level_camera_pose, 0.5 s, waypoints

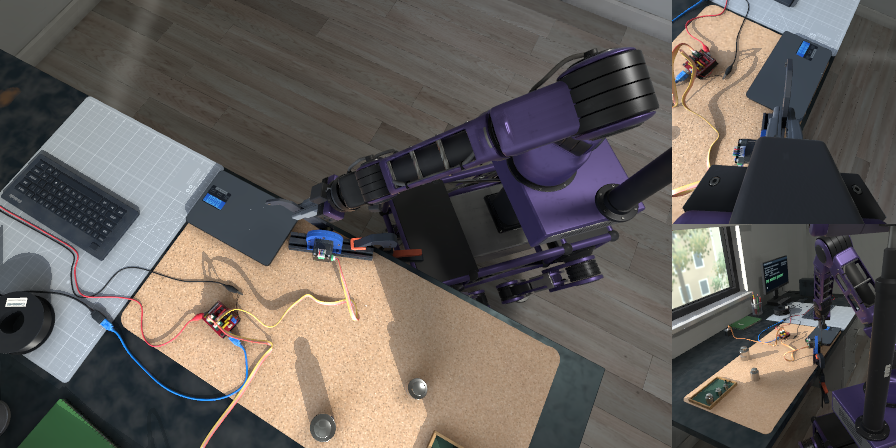R -77 884 364, -62 78 8, 13 0 99, 5. Camera 1020, 0 93 36, 100 0 0
R481721341438578508513500599005

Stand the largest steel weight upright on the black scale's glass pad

R481720342440580508513500599028
